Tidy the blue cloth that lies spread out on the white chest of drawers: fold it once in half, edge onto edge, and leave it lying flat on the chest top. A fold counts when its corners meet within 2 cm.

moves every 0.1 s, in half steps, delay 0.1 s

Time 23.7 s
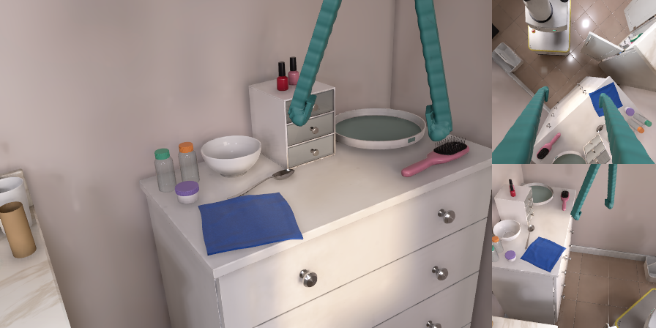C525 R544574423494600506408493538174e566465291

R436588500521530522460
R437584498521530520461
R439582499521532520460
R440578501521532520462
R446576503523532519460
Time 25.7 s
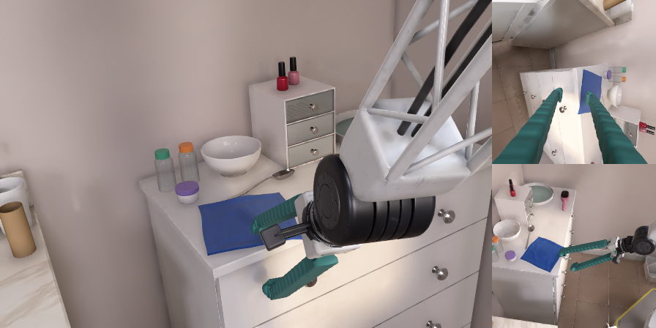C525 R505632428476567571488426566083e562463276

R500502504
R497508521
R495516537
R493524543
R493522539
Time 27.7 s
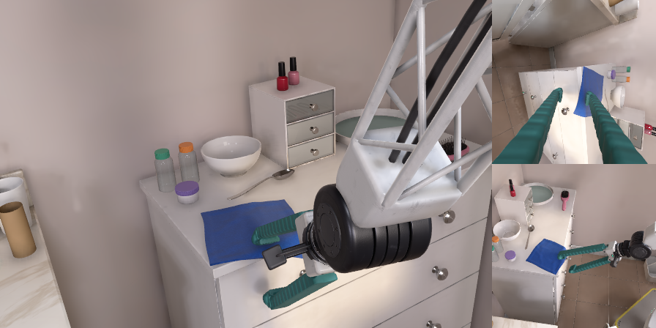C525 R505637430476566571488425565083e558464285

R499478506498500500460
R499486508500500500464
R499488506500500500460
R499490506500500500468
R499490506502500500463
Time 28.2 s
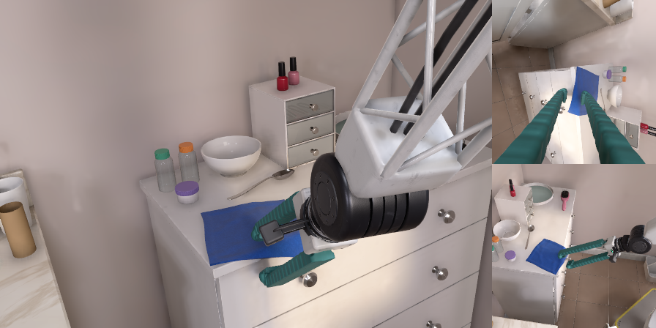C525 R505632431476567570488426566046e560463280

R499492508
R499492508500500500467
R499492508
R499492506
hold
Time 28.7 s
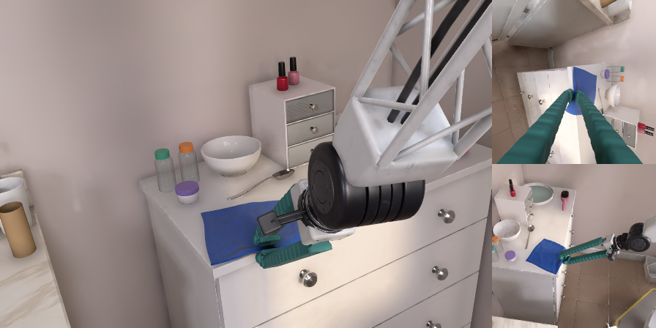C525 R504630433476567571488426566006e561463280

R500498500
hold
hold
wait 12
R500498500498500500500
R500494502490500497500
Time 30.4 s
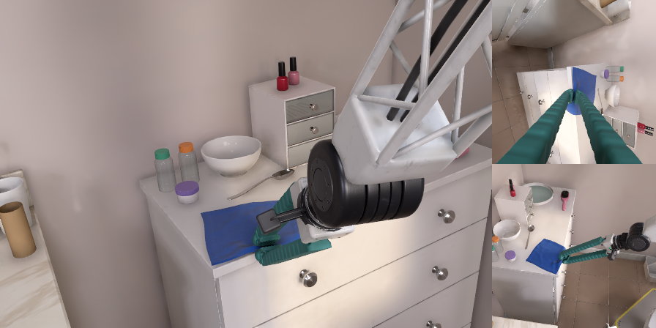C525 R504630433476567571488426566002e561463279

R499488504477500497500
R497486506467500496500
R499486508461500495500
R501486510459500493500
R499486512459500493500
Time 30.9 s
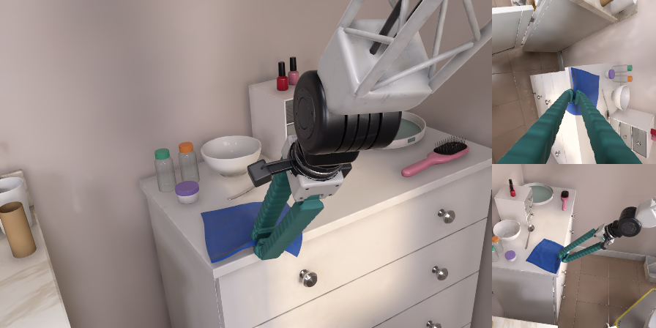C525 R504627435478582553485444581002e561464283

R498488514459500493500
R498490516461500491500
R498492516461500493500
R496492519461500493500
R497494523459500493500
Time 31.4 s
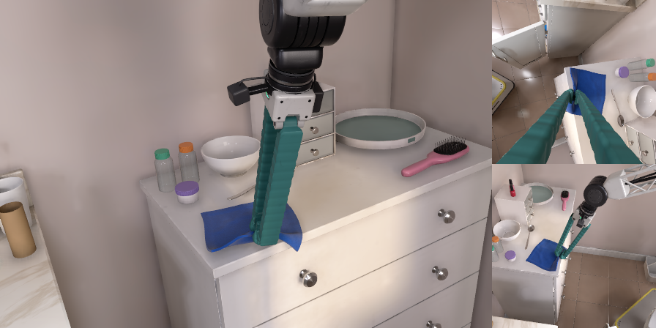C525 R504624438484596524483473595002e556468301

R495494527461500493500
R496498531463500495500
R494498533465500496500
R494500533465500496500
R492500533467500496500
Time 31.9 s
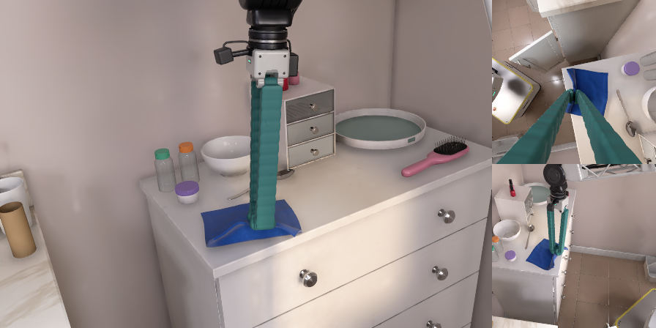C525 R503622445490599492482506598002e547482334

R492502535469500496500
R492502535471500496500
R493504537473500495500
R493504539477500497500
R493508545
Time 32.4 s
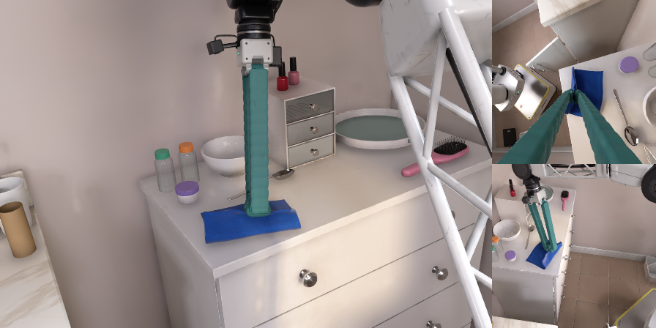C525 R501621455495594465483534593002e539509370

R494510547494500501500
R492510547
R491510543
R493510537
R496510529
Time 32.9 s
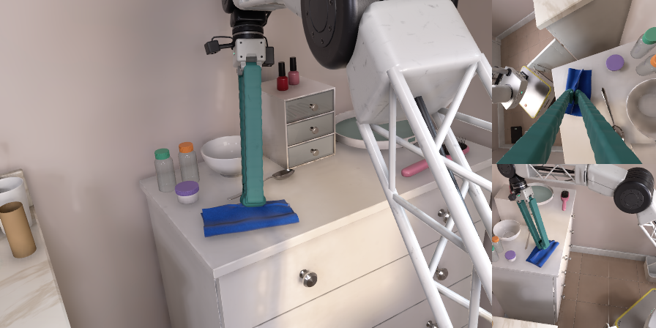C525 R499623465495592461483538591002e537521382

R497510523
R498508516
R499504508
R500500502
hold
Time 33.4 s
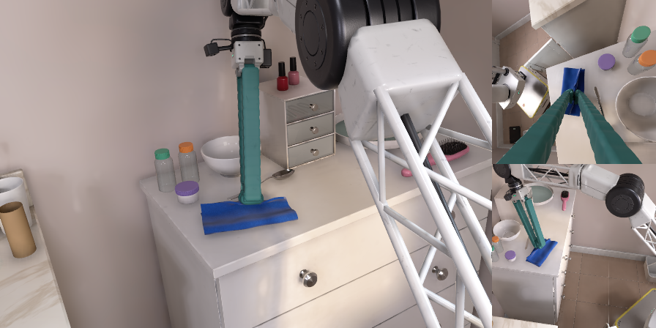C525 R498625470495592461483538591002e536527387

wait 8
R500500500500500500514
hold
R500498500
hold
hold
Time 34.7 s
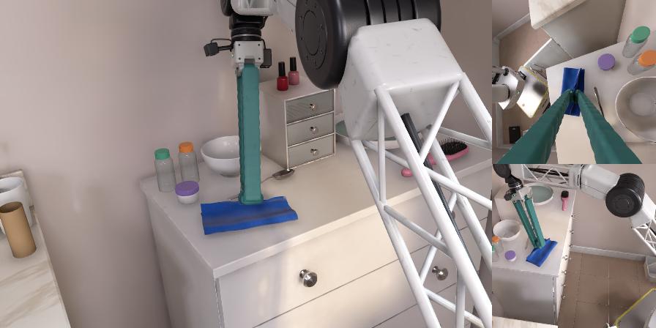C525 R498625471495592461483537591006e536527387

hold
R500498500500500500508
hold
R500496502
R499494508
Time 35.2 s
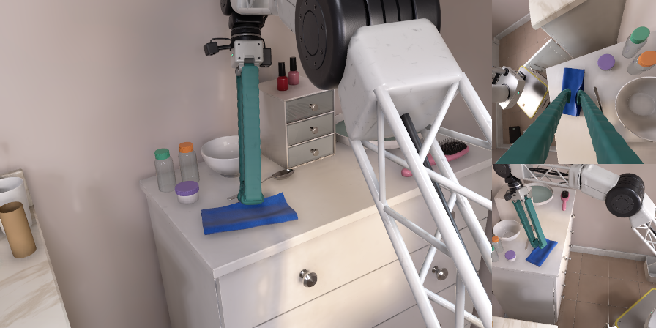C525 R498624471495592461483537591022e535527387

R498490514
R497486521502500500500
R497480523506500501516
R498468518512500502500
R500452514521500503532
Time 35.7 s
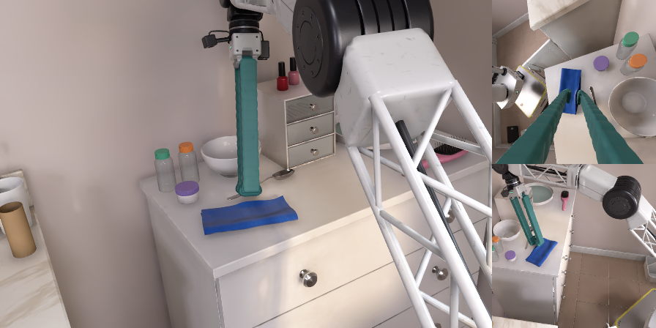C525 R497621475495593464483535592022e535530389

R500444504525500505500
R501442494527500505500
R502442486527500503534
R503442475525500503500
R506444465525500503500
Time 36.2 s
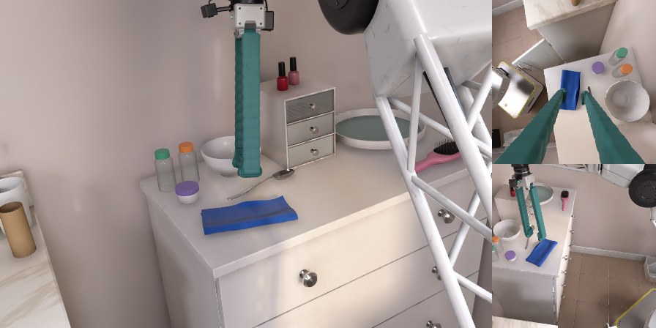C525 R497607474492598483482515597058e539509371

R509444459523500503524
R508444451519500504500
R510454450510500503525
R507466455
R504482469502500500500
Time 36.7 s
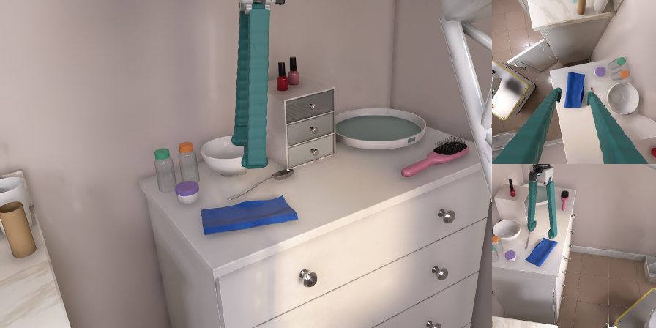C525 R499594463488599498482500598096e546487343

R502492484
R501496496
hold
hold
hold
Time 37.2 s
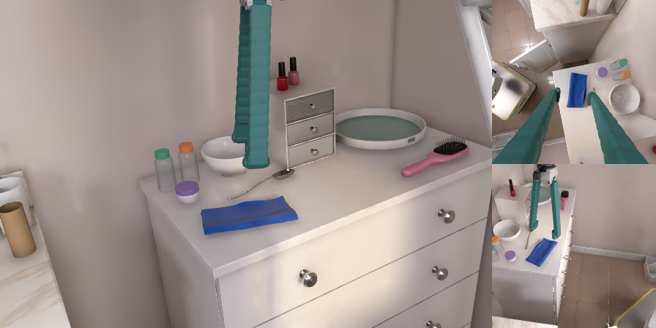C525 R500592460489599499482499598099e547484338

hold
hold
hold
hold
hold
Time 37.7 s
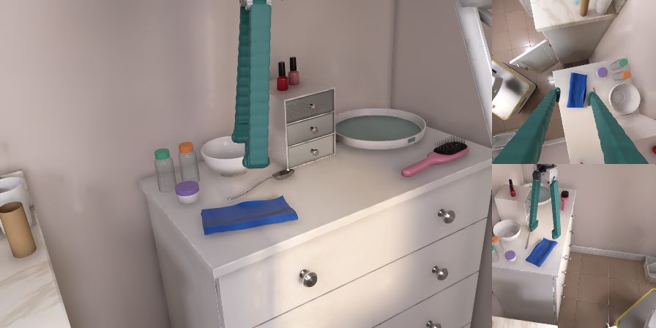C525 R500592460489599498482499598099e547484338

hold
hold
hold
hold
hold
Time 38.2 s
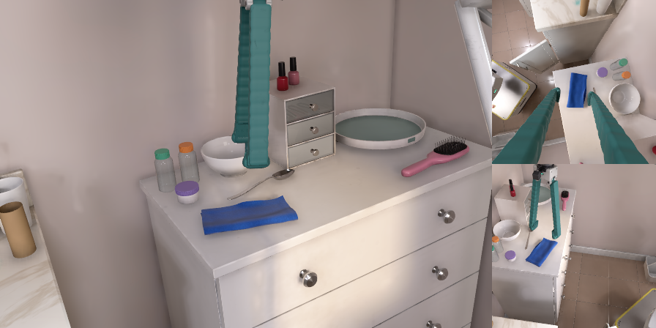C525 R500593460489599498482500598099e547484338

done
